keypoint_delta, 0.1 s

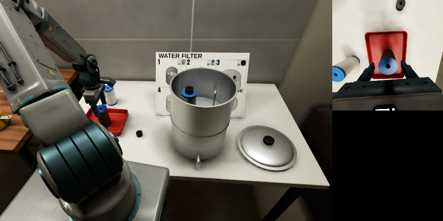R -312 574 647, 0 100 0, -9 0 -100, 75. Base. Camera 679, -2 68 73, 100 4 0

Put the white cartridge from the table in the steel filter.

R498468506502500499501500499 B500500500
